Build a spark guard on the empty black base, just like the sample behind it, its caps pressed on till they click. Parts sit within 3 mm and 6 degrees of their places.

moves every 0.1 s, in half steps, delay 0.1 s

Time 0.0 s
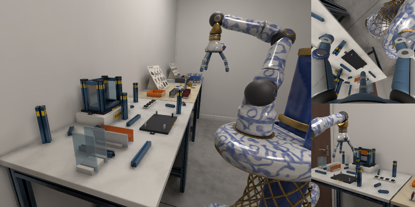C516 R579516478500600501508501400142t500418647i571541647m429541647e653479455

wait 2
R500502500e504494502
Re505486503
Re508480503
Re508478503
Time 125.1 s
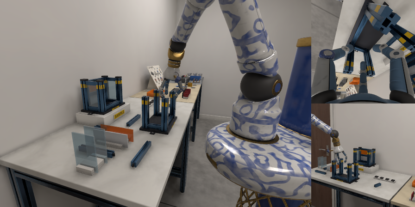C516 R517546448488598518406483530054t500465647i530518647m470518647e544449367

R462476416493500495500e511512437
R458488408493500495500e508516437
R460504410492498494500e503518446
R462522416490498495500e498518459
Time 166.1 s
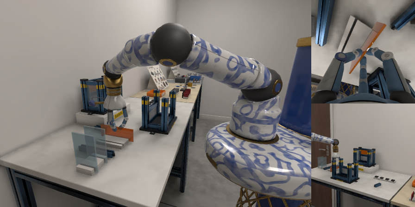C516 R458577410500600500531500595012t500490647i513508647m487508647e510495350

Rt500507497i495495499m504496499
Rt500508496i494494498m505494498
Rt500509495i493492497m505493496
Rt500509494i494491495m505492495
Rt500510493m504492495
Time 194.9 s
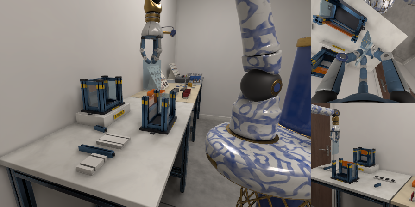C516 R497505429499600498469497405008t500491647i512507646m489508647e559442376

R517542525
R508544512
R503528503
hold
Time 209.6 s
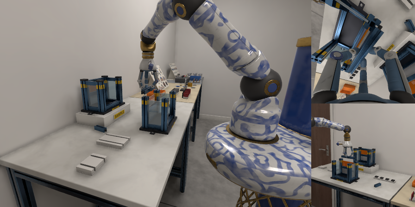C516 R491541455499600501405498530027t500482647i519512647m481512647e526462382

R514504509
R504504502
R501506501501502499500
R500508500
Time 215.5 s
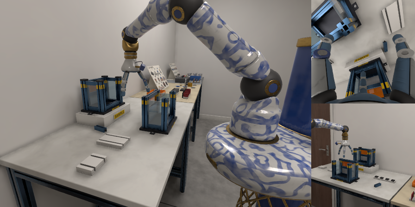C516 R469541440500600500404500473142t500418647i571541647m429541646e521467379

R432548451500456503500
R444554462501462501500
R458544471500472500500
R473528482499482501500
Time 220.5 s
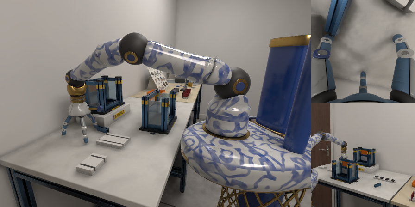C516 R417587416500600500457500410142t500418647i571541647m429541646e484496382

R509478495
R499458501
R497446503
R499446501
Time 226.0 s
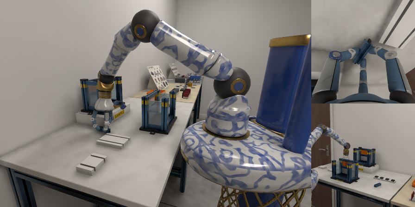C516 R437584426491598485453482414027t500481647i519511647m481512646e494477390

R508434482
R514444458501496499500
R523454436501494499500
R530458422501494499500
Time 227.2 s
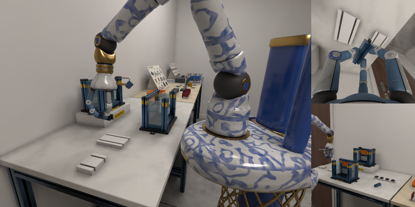C516 R454552386493599488462486409027t500481647i519511646m481512646e525449368

R533458417502494496500e553480487
R531458418503494497500e550484490
R530462422501494499500e545486497
R525470438501494499500
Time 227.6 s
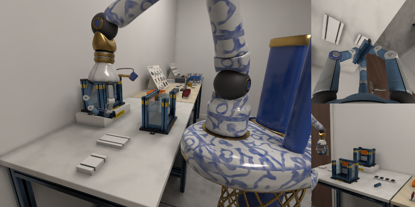C516 R461542367494599490467489406027t500481647i519511646m481512646e537444366

R517478456
R508488476499498499500
R503496492
hold
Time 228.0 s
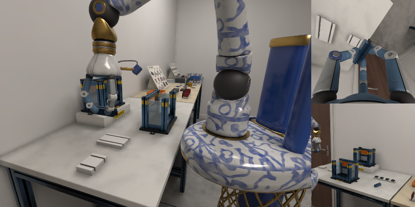C516 R465537357495599491469490405026t500481647i519511646m481512646e543443366

hold
hold
B498497500
B494492500
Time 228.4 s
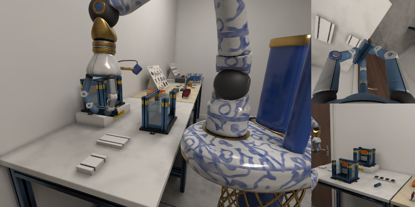C516 R465537357495599490469489405026t500481647i519511646m481512646e543443366

B489486500
B485481500
B482477500
B478473500
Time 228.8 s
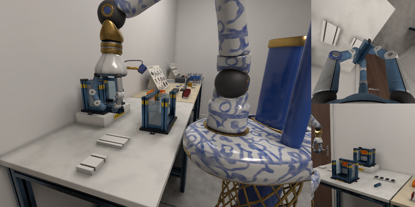C516 R469537365495599490469489405026t500481647i519511646m481512646e546443373

B474468500
B472465500
B471463500
B470462500
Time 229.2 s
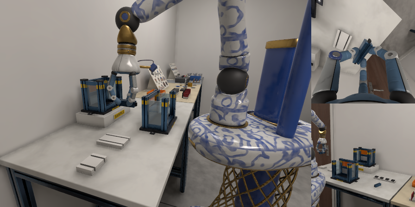C516 R477537381495599490469489405026t500481647i519511646m481512646e554443388

B469461500
B469461500
B470462500
B471464499
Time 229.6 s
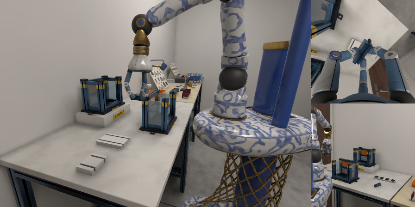C516 R487537401495599490469489405026t500481647i519511646m481512646e563443407

B474467499
B477470500
B480475500
B483480500
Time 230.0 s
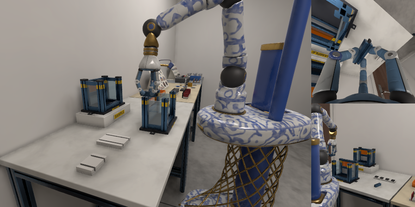C516 R494537417495599490469489405026t500481647i519511646m481511646e571443424

B488485500
B492490500
hold
hold
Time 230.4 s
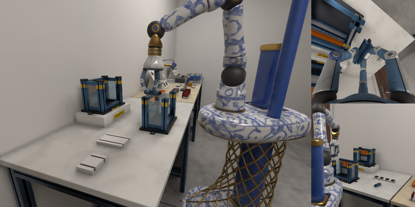C516 R498537424495599490469489405026t500481647i519511646m481511646e576443432

hold
hold
hold
hold
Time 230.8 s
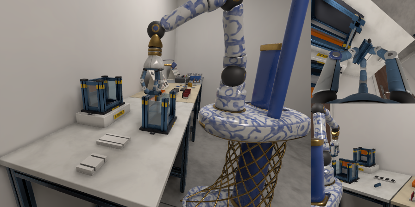C516 R498537423495599490469489405026t500481647i519511646m481511646e576443433

R500512506
R499522511
R500516508500498500500
hold
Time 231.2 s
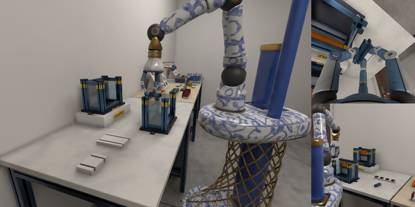C516 R498540425495599490470489405026t500481647i519511646m481511646e575443432

hold
hold
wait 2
R508498517503502503500
R512498532505502506500
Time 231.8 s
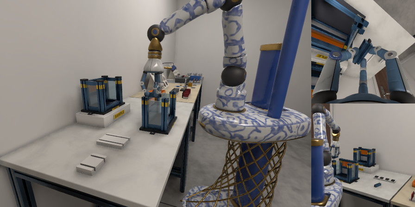C516 R498541425495599491470489405026t500481647i519511646m481511646e574443432

R515500535504502507500
R511500528504502507500
R506502516504502504500
R503504506504500504500
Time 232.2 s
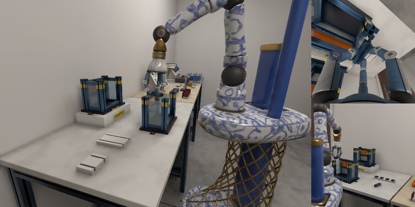C516 R500541432489599494469491405026t500481647i519511646m481511646e579441437

R500508500
R501508499
R501508499500502500500
R504508499
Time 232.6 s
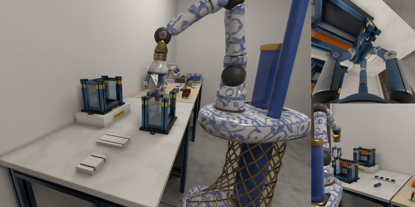C516 R501542432488599495469491405026t500481647i519511646m481511646e580441437

R504506499499502499500
R501504499499502496500
R499506501497500494500
R497506500497498494500
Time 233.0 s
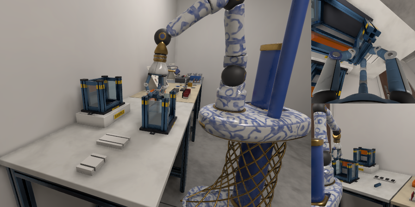C516 R501544432490599494468491406026t500481647i519511646m481511646e579441436

R497504500497496494500
R497502500497498494500
R499504501499500493500
R497504503497500494500
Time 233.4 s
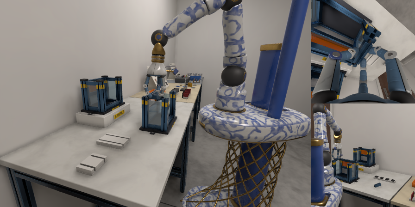C516 R501545432495600493469491405026t500481647i519511646m481511646e576442434

R499502501497500497500
hold
hold
hold
R500506500
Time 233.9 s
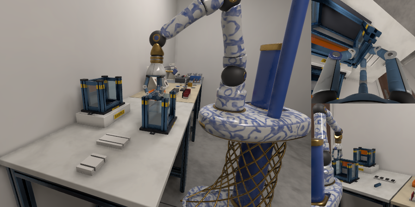C516 R501545432497600491468491406026t500481647i519511646m481511646e574443433

R500512500
R499514501
R499510501
R500506500
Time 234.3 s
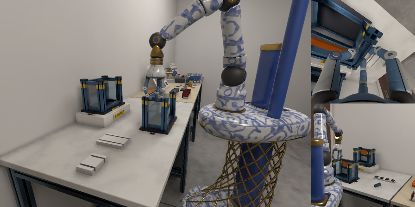C516 R500548432497600491468491406026t500481647i519511646m481511646e572444433

hold
hold
Rt500501500i501500500m499500500
Rt500501500i499500500m501500500
Rt500499500i501500500m499500500
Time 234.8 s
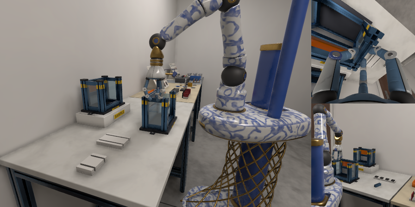C516 R500548432497600491468491406027t500480647i519511646m481512646e572444432

Rt500499500i502500500m498500500
Rt500498499i503500500m497500500
Rt500498499i503501500m497501500
Rt500492499i506503500m493503500
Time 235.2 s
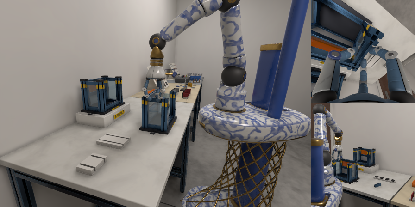C516 R500548432497600491468491406031t500478647i520513647m480513646e572444432

Rt500493500m495502500
Rt500495500i503501500m497501500
hold
hold
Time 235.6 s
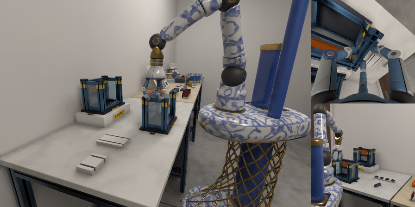C516 R500548432497600491468491406043t500471646i525515647m474515647e572444432

R500500497
R500492497
R500478497501500499500
R500464500
R501450504
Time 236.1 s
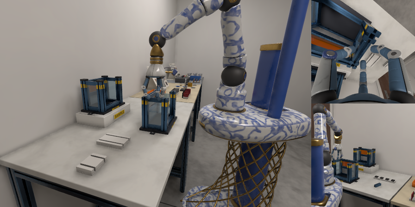C516 R501545432497600492468491406043t500471646i525515647m474515647e573443433

R503448519
R509454537500502500500
R514472557501504499500
R520494576501506499500
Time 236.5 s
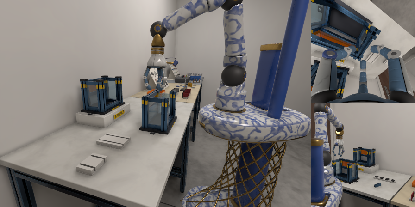C516 R502535437497600492467491406043t500471646i525515647m474515647e578441438

R522510590501506499500
R526514598503506497500
R526514601503506497500
R524516599503506497500e490502504
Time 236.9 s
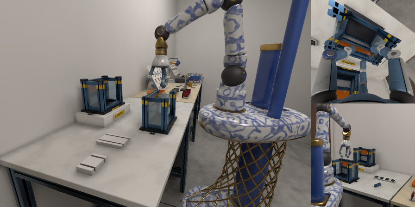C516 R507537458498600493463493407043t500471646i525515647m474515647e580440444

R524516599504508499500e483504499
R524516596504508499500
R526520598504506499500
R523528595504506499500
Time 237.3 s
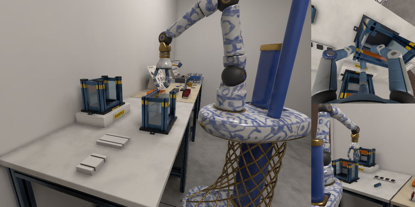C516 R513540479498600495458494409043t500471646i525515647m474515647e577441445

R522538590504506499500
R522548588504506499500
R521556586504506499500
R521558583504506499500
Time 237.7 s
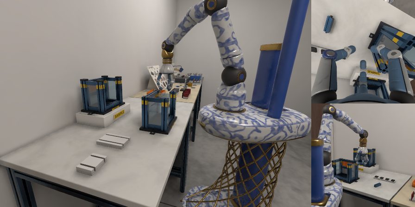C516 R518550500499600496454496411043t500471646i525515647m474515647e566444448

R520558582504506499500
R520556582e441538545
R520556582503504500500
R520558582504506502500
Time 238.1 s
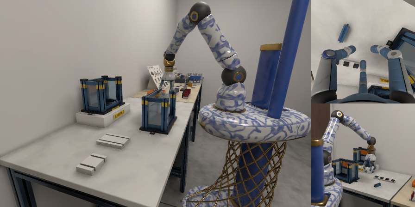C516 R523563518500600498451498413043t500471646i525515647m474515647e551452457

R517552573506506500500
R513538556503504500500
R507524534503502500500
R504510513
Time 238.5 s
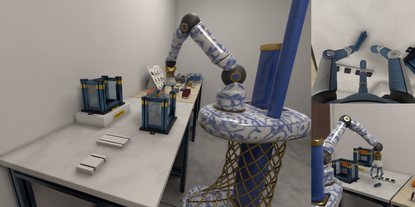C516 R526573532500600499448499415043t500471646i525515647m474515647e544460470

R501500501
hold
hold
hold
hold
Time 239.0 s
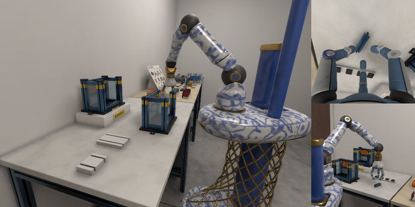C516 R526573533500600500448500415043t500471646i525515647m474515647e543461471

hold
R501518499t500494500i505503500m495503500
R504536499
R503546497e482522513
R501548499e481526515
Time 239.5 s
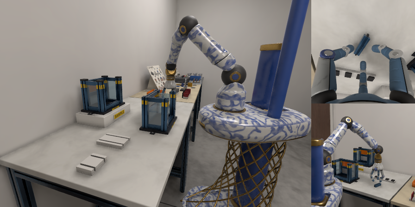C516 R527579533500600500448500415052t500466646i529517647m471517647e542463472

R501540499e486520515
R500528500e491514511
R500514500
R500504500
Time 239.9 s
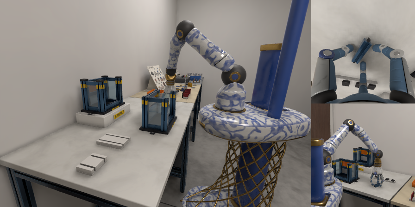C516 R527587533500600500448500415054t500465646i530517647m469518647e539467475

hold
hold
R500500500t500510500i491495500m509495500
Rt500512501
Rt500512501i491495500m509495500
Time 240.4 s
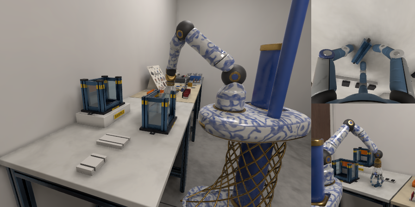C516 R527587533500600500448500415052t500466646i529517647m470517647e539468475

Rt500511500i495497500m506497500
Rm503498500
Rt500506499
Rt500508498i498498499m503497499
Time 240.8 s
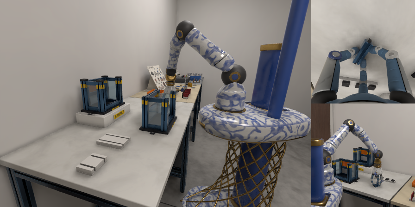C516 R527587533500600500448500415030t500479647i521513647m479513647e539468475

Rt500510497i497496499m504495499
Rt500512496i496495498m505494498
Rt500512495i495493498m505492498
Rt500513494i495491497m505490497
Rt500513493i495489497m506489496
R500496500
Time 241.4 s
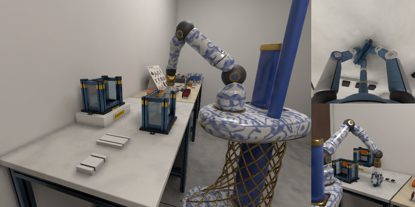C516 R527587533500600500448500415028t500482647i520513647m480513647e539468475

R499472499
R497444494
R497434476500498500500
R491434454500496500500
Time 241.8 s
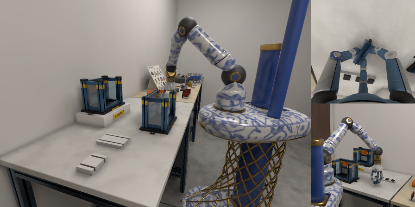C516 R527579532500600500448500415028t500482647i520512647m480512647e541464473

R484434434499494499500e533456435
R482432423499492499500e541456431
R482432420497490500500e550456436
R482432420497490500500
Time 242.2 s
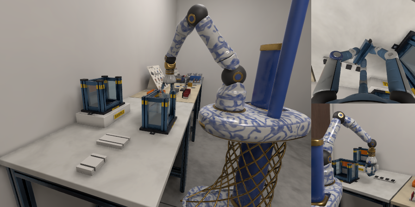C516 R523564517500600500452500412027t500481647i520512647m480512647e549454459

R480432418499492499500
R480434418499492499500
R480432418497492500500
R480432418497490500500
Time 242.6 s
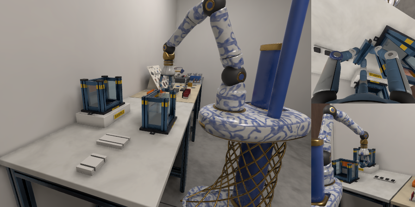C516 R519549499499600500458500409027t500481647i520512647m481512647e564445448

R480432418499490499500
R482436420499492499500
R482446423499492499500
R483464430499492499500
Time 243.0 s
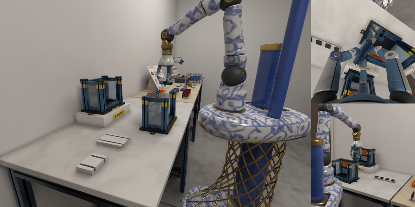C516 R515535481499600500464500407027t500481647i520512647m481512647e581440448

R484496437497492500500
R486524445499494501500
R492540464
R497544484
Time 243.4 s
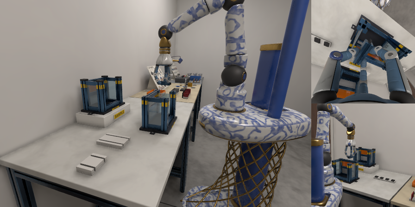C516 R512535469499600500469500405027t500481647i520512647m481512647e584439448

R499528496
hold
hold
hold
